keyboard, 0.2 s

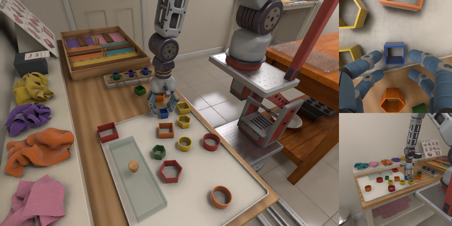R -11 481 572, 0 100 0, -97 0 -26, 43, tips 18 -30 147, 18 29 147, -18 29 146, -18 -29 146. Base. Camera 1359, 3 67 75, 100 -4 0

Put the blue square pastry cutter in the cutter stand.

> f4 x9 thumb 0 6 0 index 0 -6 0 middle 0 -5 0 ring 0 5 0
